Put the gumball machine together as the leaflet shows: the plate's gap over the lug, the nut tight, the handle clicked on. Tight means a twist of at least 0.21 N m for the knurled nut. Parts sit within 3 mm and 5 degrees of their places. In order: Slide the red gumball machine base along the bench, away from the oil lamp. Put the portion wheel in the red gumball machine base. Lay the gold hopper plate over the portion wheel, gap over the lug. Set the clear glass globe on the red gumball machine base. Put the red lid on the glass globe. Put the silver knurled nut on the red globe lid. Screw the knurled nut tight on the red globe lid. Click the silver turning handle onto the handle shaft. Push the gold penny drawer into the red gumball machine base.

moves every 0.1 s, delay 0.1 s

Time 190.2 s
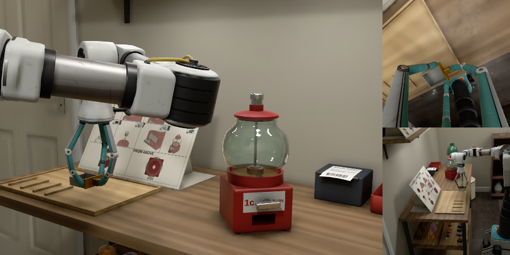C509 R445571504497600503488503401042t500468699i514510697m470518700e497513433

R552490452503511501500
R553497450503511502500
R554501450503511502500
R554501449503511502500
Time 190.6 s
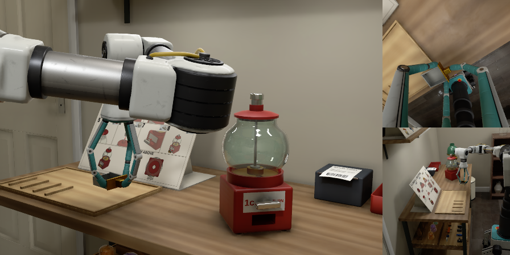C509 R462568489496600508476507403042t500469699i514509696m471518700e501511408

R554501449503511502500i500499500m514484495
R555500451503511501500
R555502452503511501500
R556503452503511502500
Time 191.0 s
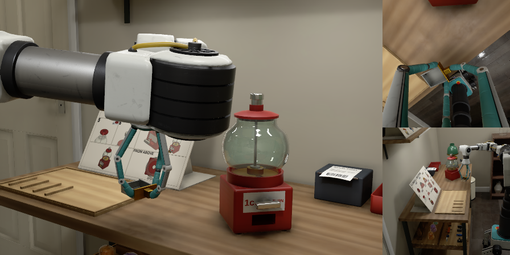C509 R480569473495599512464509407042t500469699i515509696m471518700e498508381

R556505451503511502500
R555506451504511502500
R556508453504511502500i501500501
R557509456504511502500
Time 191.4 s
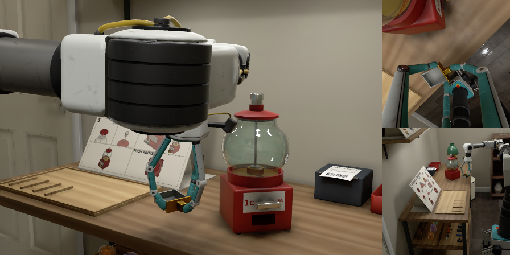C509 R497571458494598517453512413042t500469699i515509696m471518700e490503360

R560512459503511503500i496497499m515486495
R562514463503511503500
R565516467503511503500i499500499m514484495
R568518474503511502500
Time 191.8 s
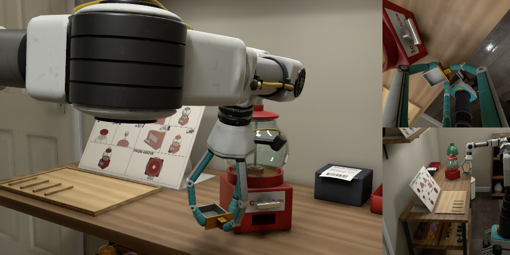C509 R519576444492597522441513421042t500469699i515508697m472518700e483499350

R566518486503511502500
R560518504503511502500e517515527
R545515518503509502500
R528511524502507501500
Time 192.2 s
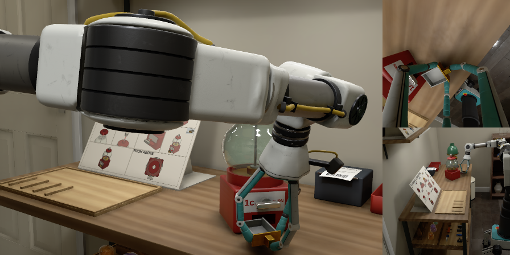C509 R538582441491596526432513428042t500469699i515509696m472518700e486502353

R512505521
R503502513
hold
hold
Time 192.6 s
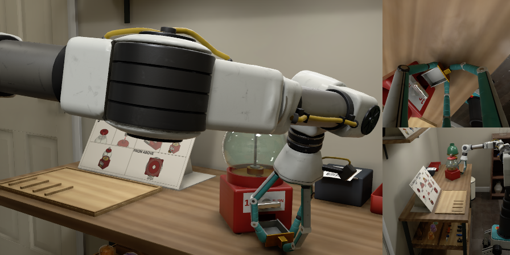C509 R543584447492596527429513431042t500469699i515509696m472518700e490505361

Ri499501500
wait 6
R498497500502501501500
R497496501503501501500
R497496501504501501500
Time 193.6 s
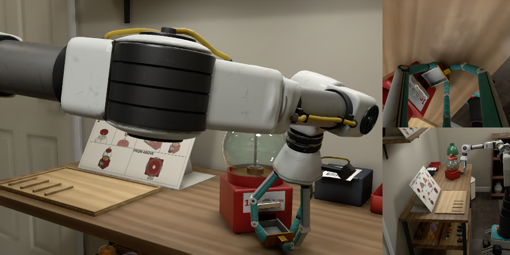C509 R543584448492596527429514431042t500469699i515510697m472518700e490505361

R496496501
R497497501502501500500
hold
R498498500501500500500
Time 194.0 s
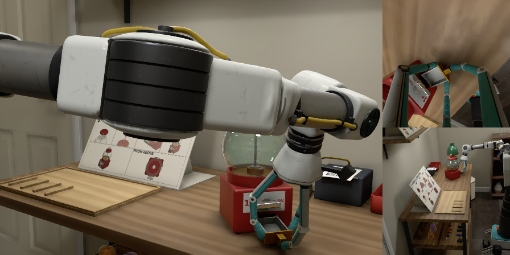C509 R543584448491595531428515432042t500469699i515510697m472518700e489505360

hold
hold
hold
R498499502501500500500
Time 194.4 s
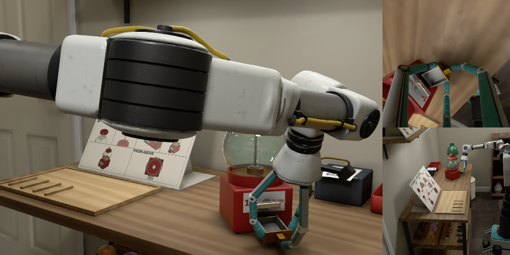C509 R542584448491594532428516433042t500469699i515510697m472518700e489505359

R497499503502501500500
R496499504
R496499504
R498499503
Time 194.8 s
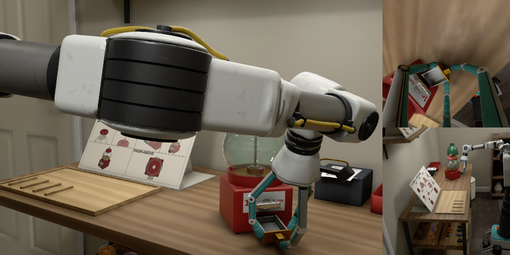C509 R542584449491594533427517433042t500469699i515510697m472518700e489505359

R500500502
R501501501
R501501502
R499499504498501499500
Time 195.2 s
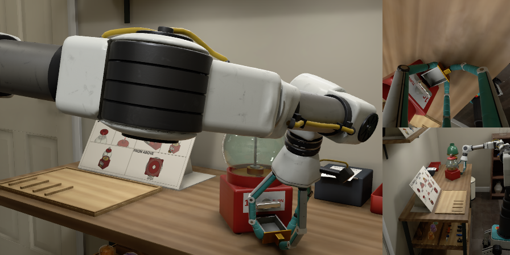C509 R542584450491594533427517433042t500469699i515510697m472519700e489505359

R497496506496502499500
R495492509493503498500
R493490511491504498500
R495491508492504498500
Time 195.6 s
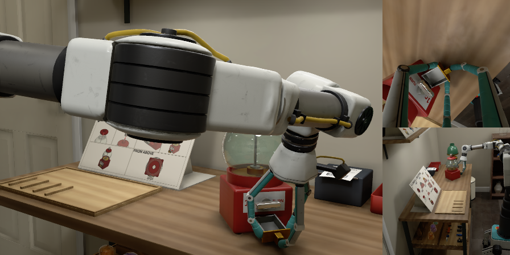C509 R542583452493596528426514434042t500469699i515510697m472519699e491505362

R496494505
hold
hold
R499498500
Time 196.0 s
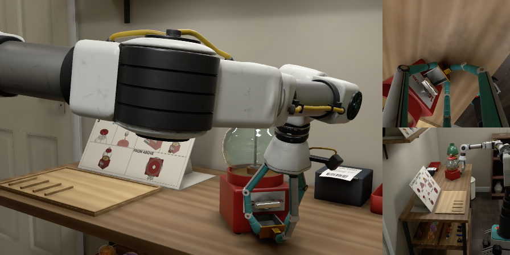C509 R541582453495597524424512436042t500469699i515510697m472519699e492505364

hold
R498496502499501499500
R495494505495503498500
R493493508493504498500
R492493511492504498500
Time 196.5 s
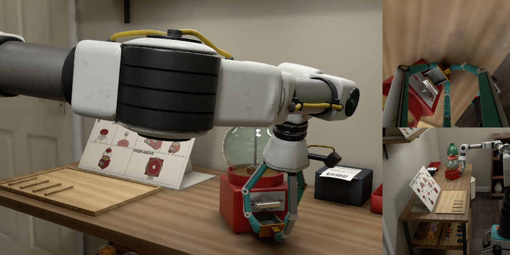C509 R541582453496598521424511436042t500469699i515510697m472519699e492505365

R493495509494503499500t500506499m506491498
Rt500501500i500499500m500501500
Rt500499500i501500500m499501500
Rt500499500i502501500m499501500
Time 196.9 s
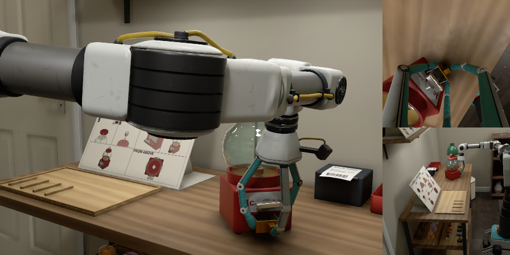C509 R539581456498599515422508439044t500468699i515510697m471520700e494506369

Rt500498500i503502500m499501500
Rt500498500i503502500m498501500
Rt500491500i513507502m493503500
R499498500t500488500i519510502m489504500
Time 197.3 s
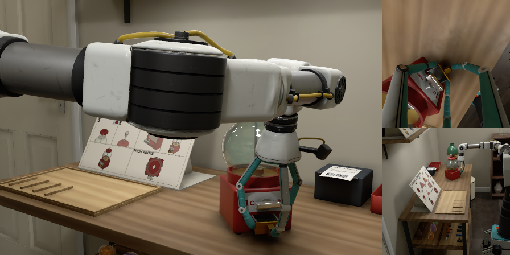C509 R539581456498599515422508438050t500465699i519512697m470521700e494506369

Rt500491500i517509502m492502500
Rt500497500i510505501m497499500
hold
R499496499
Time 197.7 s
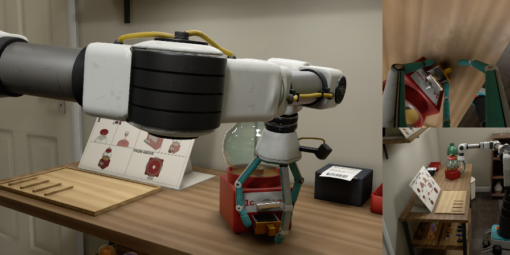C509 R539581456498599515422508438076t500455699i537522699m461523700e494506369

R499492496501500500500
R500489491504500500500t500506500i495497500m505497500
R500488484510499502500t500511500i490494500m510495500
R502491477515499503500t500512500i490494500m511494500
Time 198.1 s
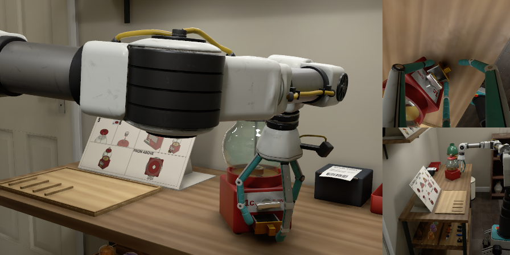C509 R539579454498599517422509438070t500458700i536521699m464521700e493505368

R503494472519499504500t500512500i490494500m511494500
R504499472522499504500t500499500i490494500m498501500
R504504476523499504500i490494500
R503508483524499504500i490494500
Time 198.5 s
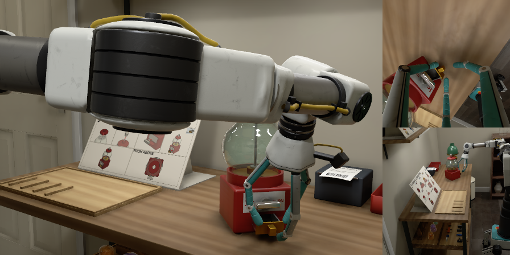C509 R540577448493593537422518440048t500468700i522513700m471517700e487502356

R501510492523500504500i489494500
R500509503519500503500t500507499i495497498m509495498
R498506512t500518496i485491493m523487494
R496503520506500501500t500504500i498499500m503498500
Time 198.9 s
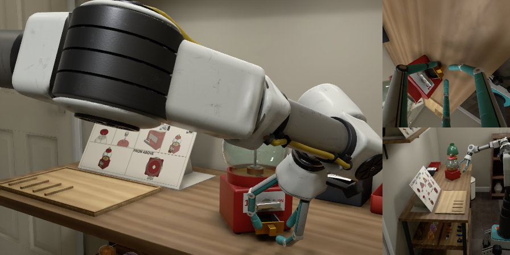C509 R540580447489581557422528445039t500468699i511506698m472516699e482500348

R495502523t500503501m500500502
R494501523501500500500t500503502m499501503
R495499520t500510501m509495501
R495498517t500511500m510494500
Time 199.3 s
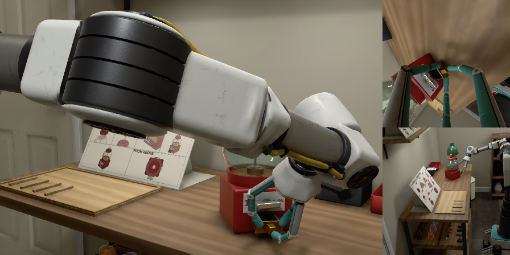C509 R540581454489579560421530446026t500477699i509505699m479512699e484502350

R496497513t500510500m510494500
R497497510t500510496i487493495m512493495
R497497508i485491495
R497498506t500509496i482490494m512492494
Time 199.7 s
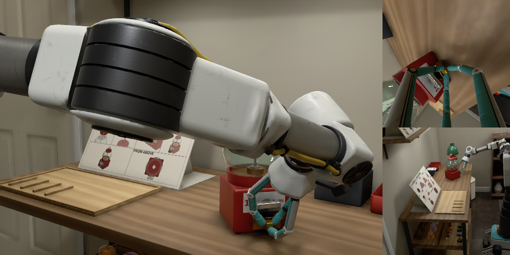C509 R539581458489579560421530446010t500488698i507504698m489508699e485503352

Rt500510497i488493496m512491495
Rt500512497m513490495
Rt500512496i489494495m514488494
Rt500513496i487493495m515487494
Rt500514495i486492494m516485492
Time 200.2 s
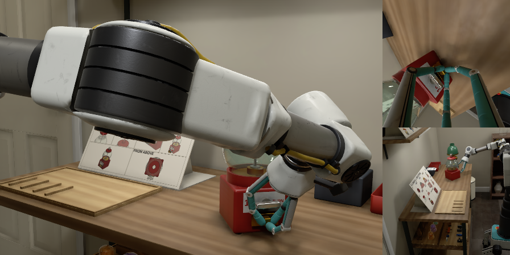C509 R539581459489579560421530446005t500489698i502501698m489508698e485504353

Rt500515495i485491493m517484492
Rt500516494i484490492m519483490
Rt500515495i485491493m517483491
Rt500513495i486492493m515484492
R499497501t499513496i487492494m514484493
Rt499512496i488493494
Rt499514496m513484493
Rt499513496
Rt499512496i489494495m512484493
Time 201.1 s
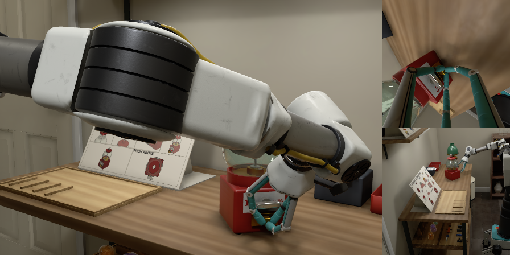C509 R539581459489579560421530446005t500488698i502501698m489507698e485504353

Rt499510496i491495496m510485494
R498497502t499510497i493496497
R498497503t499509497m509485495
Rt499511497
R498497503t499509497i494496497m509486495
Rt499509497
Rt499508497i495496497m508487495
Rt499507497
Rt499507498
R498496500t499508497i494496497m509486495
R498493495t499510497i491494496m514483493
R500488487t500505498i495497498m507491497
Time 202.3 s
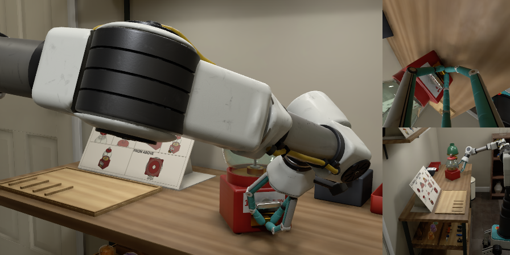C509 R539581459489579560421530446005t500488698i502501698m489507699e485504353

R502479475t500501500i500501500m500501500
R505470465t500500499i502502501m499501500
R506464461t500494501i510506502m493505501
R506460465t500487501i518510501m489506501
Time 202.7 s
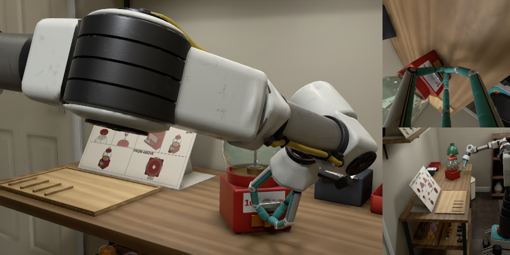C509 R539576454489579560421530446004t500489698i501501698m490506699e483501349

R506457469t500483502i521512501m486508501
R503460475t500481501i520512501m484509500
R501468483t500482500i518510500m484509500
R499479491t500482500i516509500m484509500
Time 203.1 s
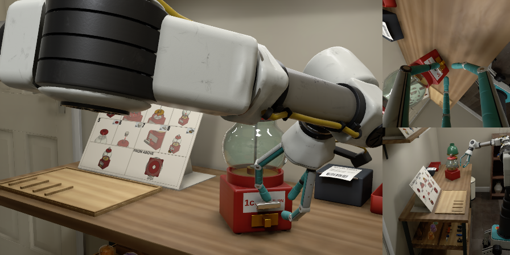C509 R542563443489579560421530446044t500470700i523513699m475515700e479496344

R499488496t500482500i516509500m484509500
Rt500482500i516509500m484509500
Rt500483500i516509500m485509500
Rt500487500i513508500m488507500
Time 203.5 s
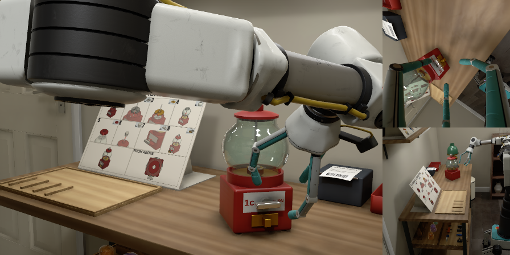C509 R542558440489579560421530446097t500444700i546526700m452528700e478495343

Rt500494500m494503500
hold
R498500500t500503500i497498500m503498500
R497506502t500509500i491495500m508496500
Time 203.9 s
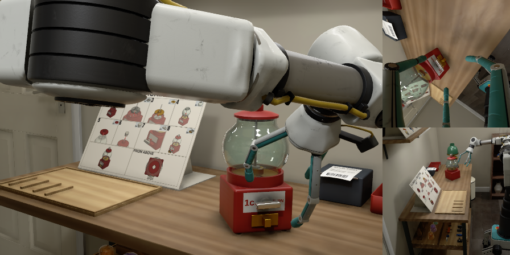C509 R542558440489579560421530446117t500435700i556532700m444532700e478495343

R495514505t500512500i490494500m510495500
R492526511t500512500i490494500m510494500
R489536517t500512500i490494500m510494500
R488541522t500512500i490494500m510494500
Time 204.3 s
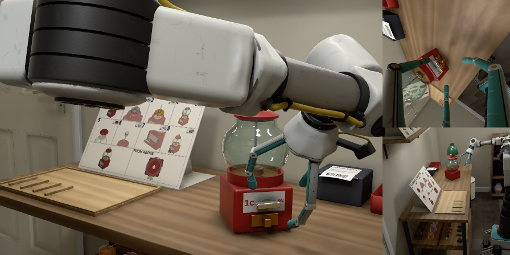C509 R541562442489579560421530446094t500447700i546527700m453527700e478495343

R488541524t500512500i490494500m510494500
R489534526t500512500i490494500m510494500
R490526525t500512500i489494500m511494500
R492517523t500512500i489494500m511494500
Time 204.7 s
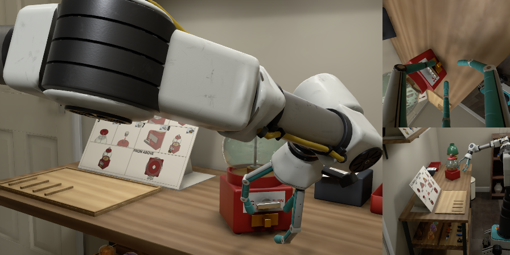C509 R538575449489579560421530446064t500462700i533519700m466520700e481499346

R495511518t500512500i489494500m511494500
R496506512t500512500i489494500m511494500
Rt500512500i489493500m511493500
Rt500511500i490494500m511493500
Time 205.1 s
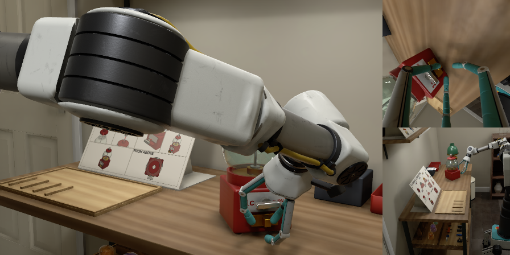C509 R536581456489579560421530446029t500480700i518511700m481511700e483502350

Rt500505499i494496498m507496498
R499498500501500500500t500514495i483490493m517490493
Rt500503499i497498499m504498499
Rt500509498i490494497m510494497
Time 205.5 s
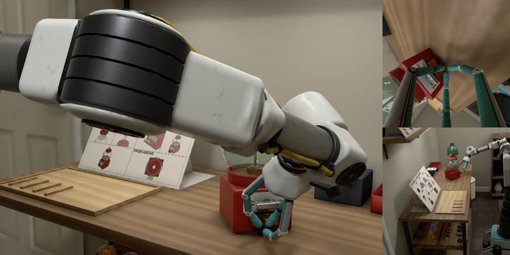C509 R536581456489579560421530446005t500490698i507504697m492504698e483502350

Rt500495502i504503502m496503502
Rt500496502i504503502m496503502
R499499502
R500501504i502501501m498501501
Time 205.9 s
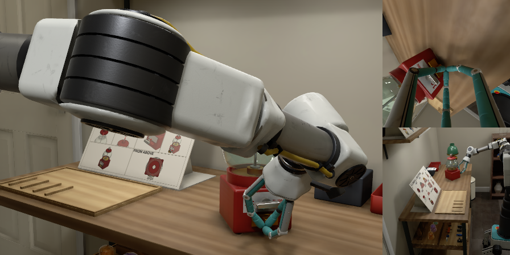C509 R536581456489579561421530446005t500490699i507504698m493504698e483502350

R499501507
R499501508
R498499509
R498499508
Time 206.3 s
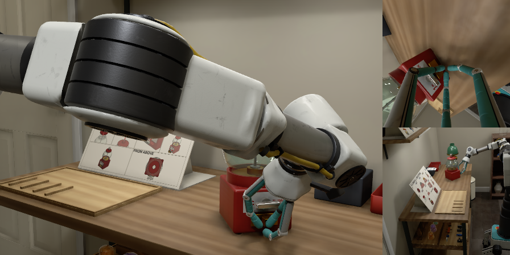C509 R536581458489579561421530446009t500489700i509505699m491505699e484503351

hold
R497499506
Rt500496501
R496499505t500495502
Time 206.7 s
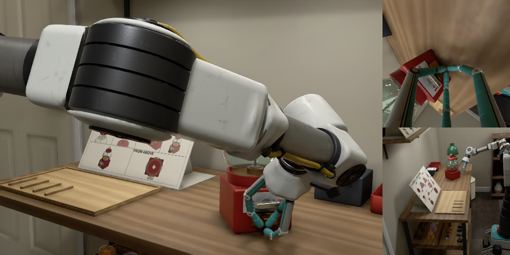C509 R537582459489579561421530447006t500493698i509505699m491505699e484503351

Rt500493502
hold
Rt500492503
R495498507t500491503
R495498508
Rt500490504
Rt500489504
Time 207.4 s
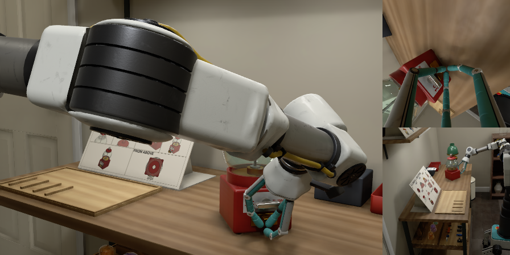C509 R537582459489579560421530447006t500493698i509505699m491505699e485503352

Rt500488504
Rt500487504
Rt500486504
Rt500486505
R495498505t500485505
R495498500t500484505i501500500
R497498493t500477504i506503500m494503500
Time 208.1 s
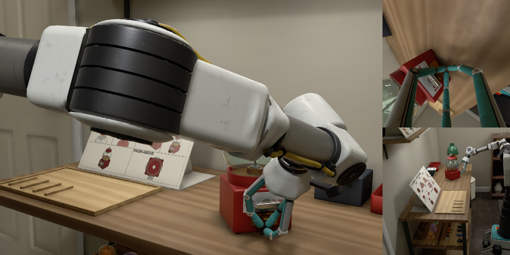C509 R537581458489579560421530446007t500492699i509505699m491505699e484503352

R500498485t500470503i510506500m490506500
R503492477498500499500t500466501i514508500m486508500
R504484470495500499500t500476499i515509500m485509500
R505473466492500498500t500494498i516509500m484509500
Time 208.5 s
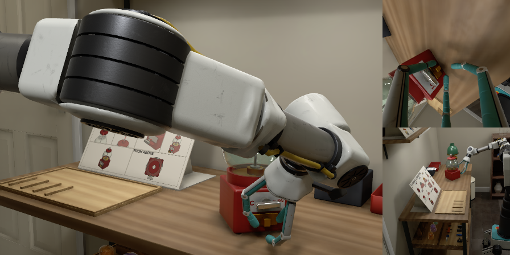C509 R537581454489579560421530446047t500458702i521512699m479512699e483502350

R505463466491500498500t500499498i516509500m484509500
R505456470490500498500t500495499i516509500m484509500
R503451474491500498500t500489500i515509500m485509500
R503449479491500499500t500485500i515509500m485509500
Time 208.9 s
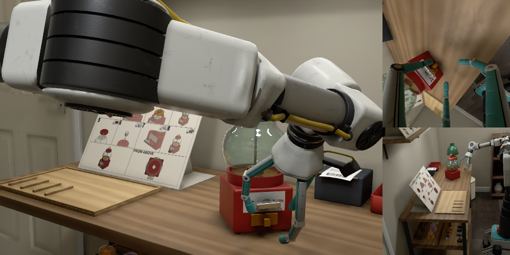C509 R539568442491586551422526443088t500449700i543525699m457525700e479496345

R502449483492500499500t500486500i513508500m487508500
R502455488494500499500
R501464493495500499500
R500476496
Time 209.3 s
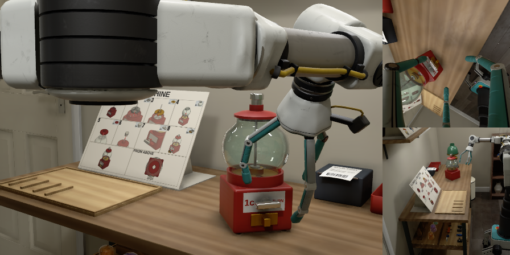C509 R540554436493589545422523442116t500435700i556532700m444532700e479495344

hold
hold
R498497500
hold
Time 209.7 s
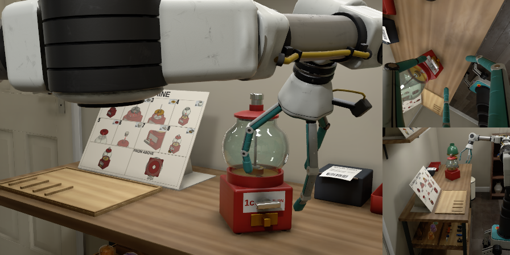C509 R541551436493590543422522441117t500435700i556532699m444532700e480495345

R498498500
hold
hold
hold
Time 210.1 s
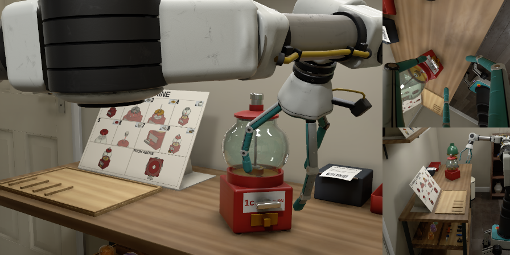C509 R541551436493590543422522441117t500435700i556532699m444532700e480495345

hold
hold
hold
hold
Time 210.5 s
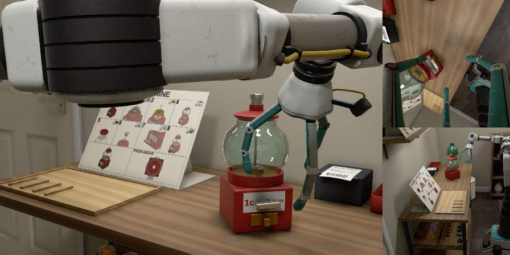C509 R541551436493590543422522441117t500435700i556532699m444532700e480495345

done
